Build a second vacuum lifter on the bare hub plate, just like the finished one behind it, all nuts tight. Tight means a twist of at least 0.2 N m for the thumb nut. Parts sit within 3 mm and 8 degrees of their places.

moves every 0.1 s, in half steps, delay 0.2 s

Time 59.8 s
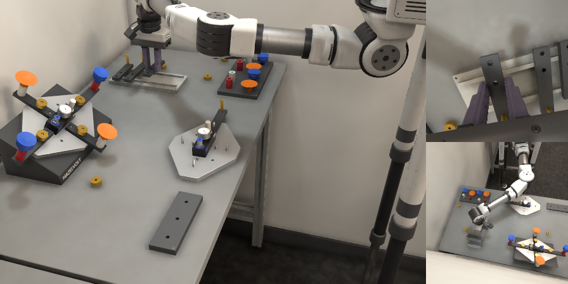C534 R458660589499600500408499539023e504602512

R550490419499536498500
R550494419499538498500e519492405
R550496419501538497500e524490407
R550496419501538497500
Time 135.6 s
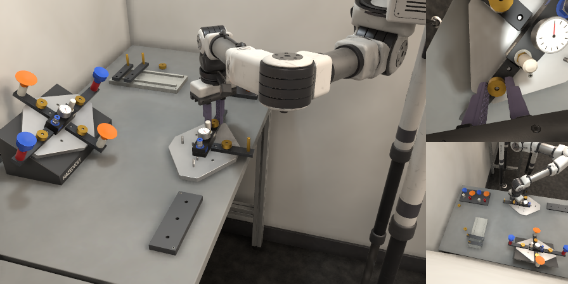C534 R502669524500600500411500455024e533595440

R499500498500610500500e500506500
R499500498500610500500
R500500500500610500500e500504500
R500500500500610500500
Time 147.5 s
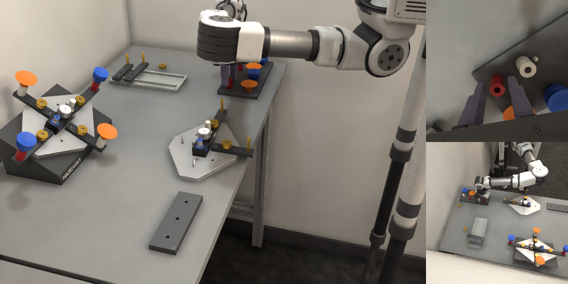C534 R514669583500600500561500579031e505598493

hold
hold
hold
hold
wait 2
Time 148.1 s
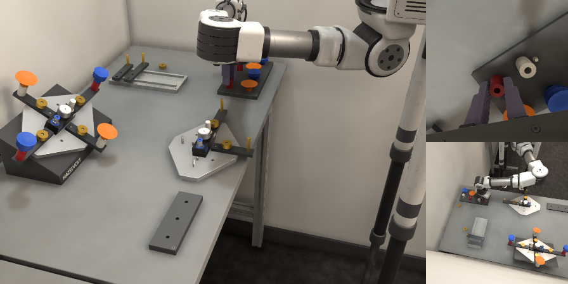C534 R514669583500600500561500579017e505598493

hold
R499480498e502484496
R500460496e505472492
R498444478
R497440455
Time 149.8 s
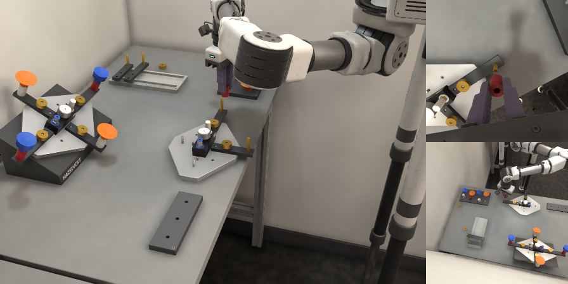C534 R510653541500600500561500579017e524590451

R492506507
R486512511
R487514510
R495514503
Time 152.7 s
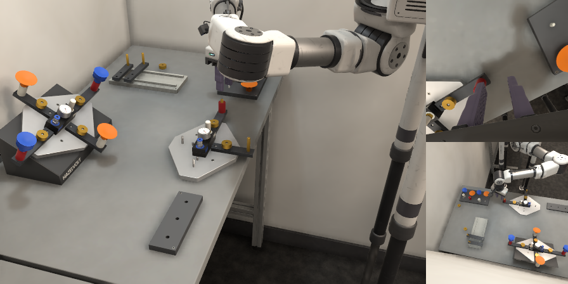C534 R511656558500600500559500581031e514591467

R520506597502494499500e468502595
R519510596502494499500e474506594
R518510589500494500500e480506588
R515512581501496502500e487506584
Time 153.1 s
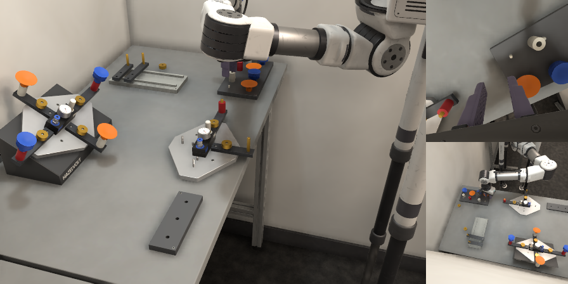C534 R515657576500600500555500583031e508591483

R511516563501498502500e492510561
R508516542500498500500e496508540
R502510520
R501504506
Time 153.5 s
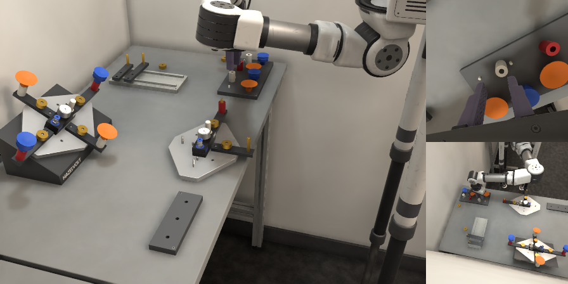C534 R518660592500600500553500585031e505593501

R500500500503500501500
R500500500
hold
R500502500
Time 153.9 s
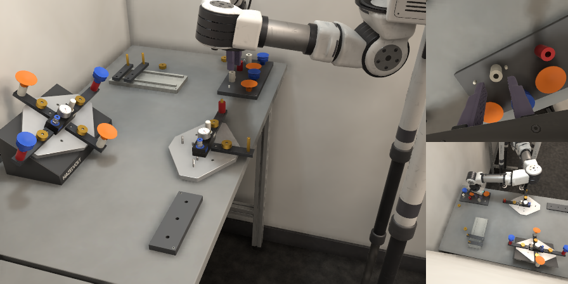C534 R518661593500600500553500585031e505593503

R495514503
R491528505
R493536504
R497536502
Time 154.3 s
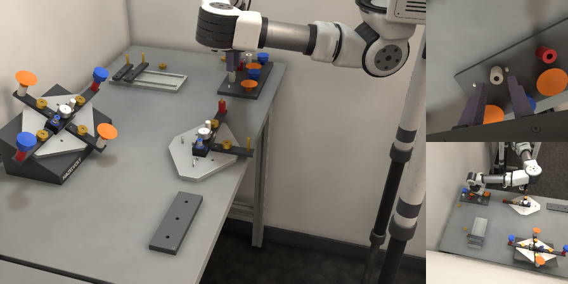C534 R518663594500600500553500585031e505594503

R500522500
hold
hold
R499500498500500500468
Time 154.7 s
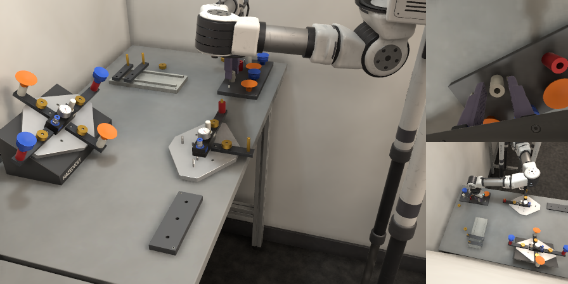C534 R517669594500600500553500585031e504598504

hold
hold
hold
hold
hold
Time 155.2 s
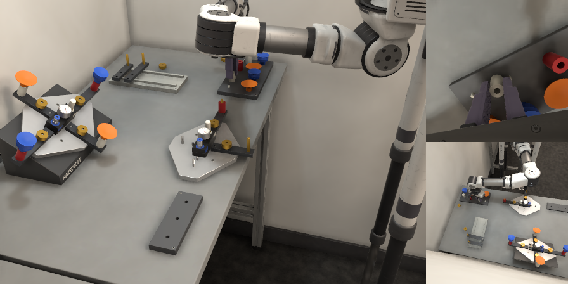C534 R517669594500600500553500585018e504598504

hold
hold
R500478500e503480501
R501454495500496500500
R503438470500480500500
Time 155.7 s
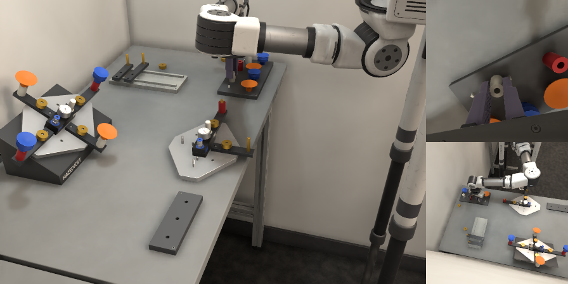C534 R517669594500600500553500585017e504598504

R504438444500462500500
R505450418499448498500e517460418
R508466400499440498500e526464401
R509480390497438499500e532474393
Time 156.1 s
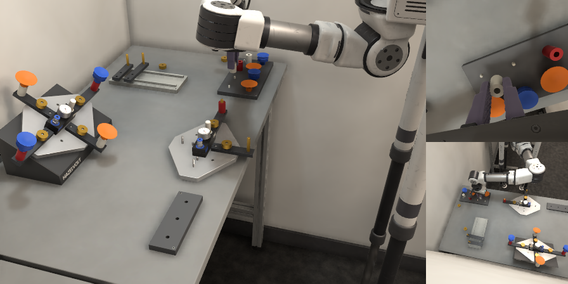C534 R517656586500600501535499594017e507589492

R510490387497438499500e541478388
R510494387499438498500e551480386
R510496387499438498500e561482387
R509498386499438498500e572486390
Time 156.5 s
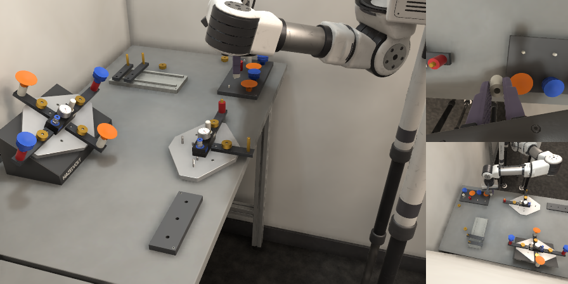C534 R519652562500600501489499599017e515584468

R509498386498438501500e581488394
R510498387498440501500e592488400
R510496387499440498500e604490404
R509498386499438498500e613494412
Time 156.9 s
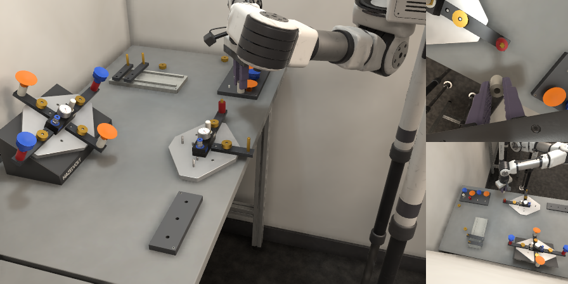C534 R520651541500600501451499587017e528582450

R508498388499438498500e619496423
R509500393499442498500e619498437
R509504402497446499500e609500449
R507510422498456501500e586504468
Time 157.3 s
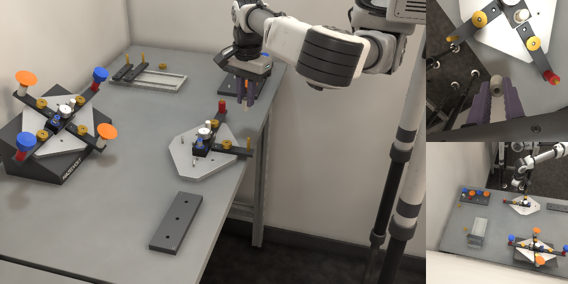C534 R522650513500600501414500551017e558580427

R504514447500470500500e559504482
R500510472500484500500e528502493
R499504491
hold
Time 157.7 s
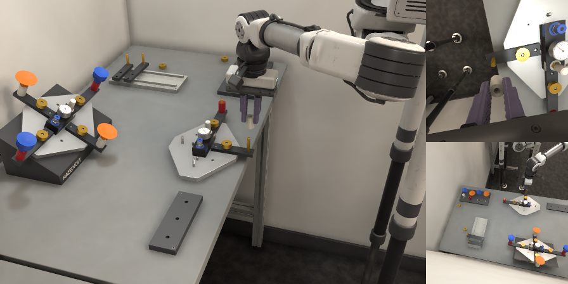C534 R523652499500600501403500526017e571581422

hold
R497506490
R493514481
R495516484
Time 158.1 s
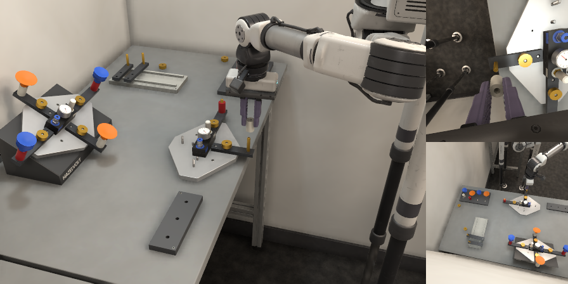C534 R523653498500600500403500524017e572581422

R499514494
R500514500
R498514501
hold
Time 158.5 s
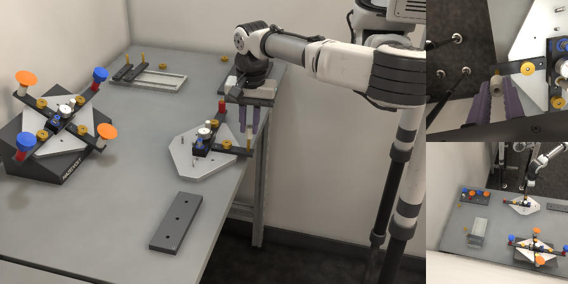C534 R522657495500600500403500524017e574584421

R500502500
hold
hold
R500514500
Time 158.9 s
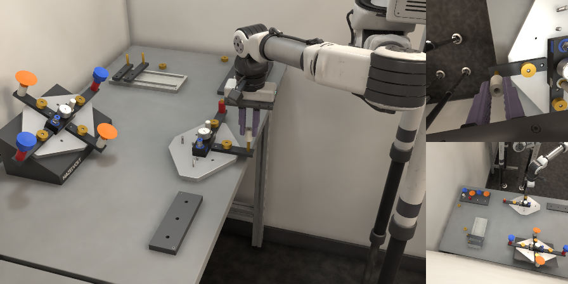C534 R522658495500600500403500524017e573584421

R500526500
R500532500
R500530500e489508504
R500526500
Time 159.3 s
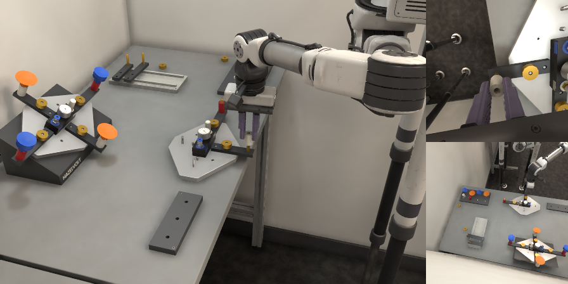C534 R522662495500600500403500524017e572587420

R500518500500500500511
R500510500
hold
hold
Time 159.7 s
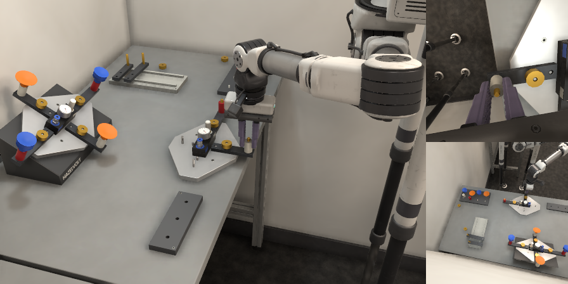C534 R522666495500600500403500524017e571588420

hold
hold
R500480504
R500462516500500500523
R501462546
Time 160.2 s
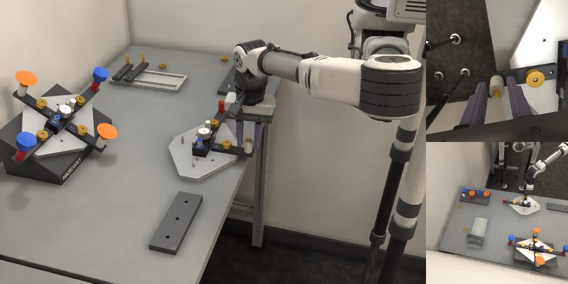C534 R522666495500600500403500524028e571588420

R500474579e419476536
R502484601e393476551
R504492609e384482564
R506496613500500500500e382486576
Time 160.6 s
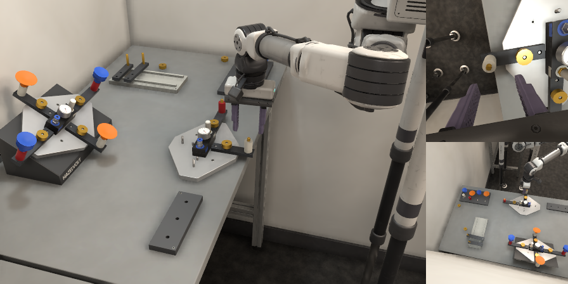C534 R523659507500600500403500524051e556582427

R506496613e387488588
R508498612e396492596
R509498613e405494602
R510498612e416494610
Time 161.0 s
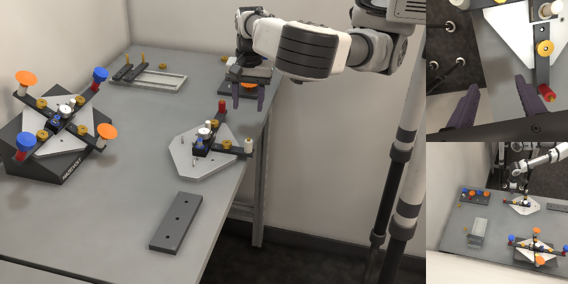C534 R524658529500600500403500524051e537580441

R510498612e422518608
R512498611e429536609
R515498612
R517498611
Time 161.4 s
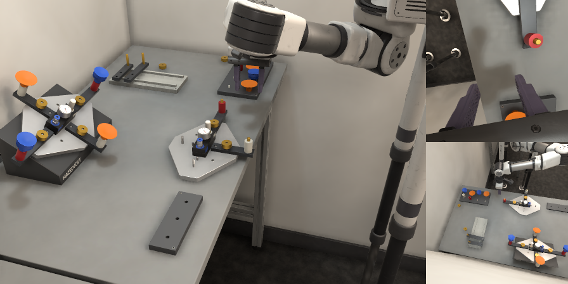C534 R527658556500600500403500524051e515583470

R518500610
R518504605e479502614
R516506598e488500602
R512510576
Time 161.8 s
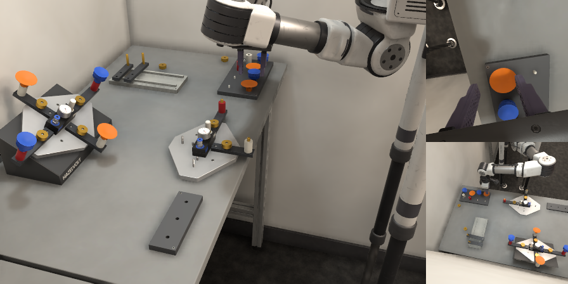C534 R531657580500600500403500524051e507584496

R510514552
R505510527
hold
hold
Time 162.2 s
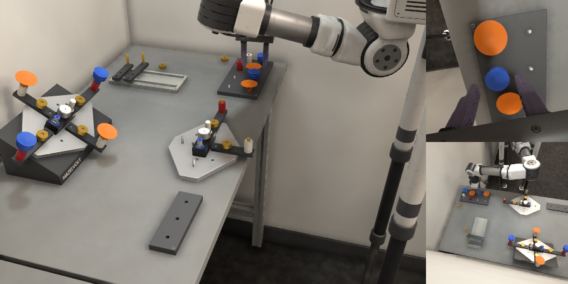C534 R534660594500600500403500524051e506586508

hold
R499514494
R498528489
R499538491
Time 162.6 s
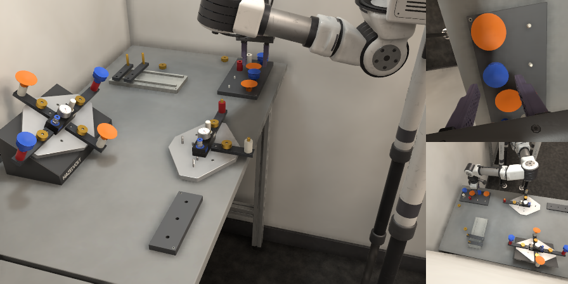C534 R534660595500600500403500524051e506587509

R501538497e497514502
R500526500e500506507
hold
hold
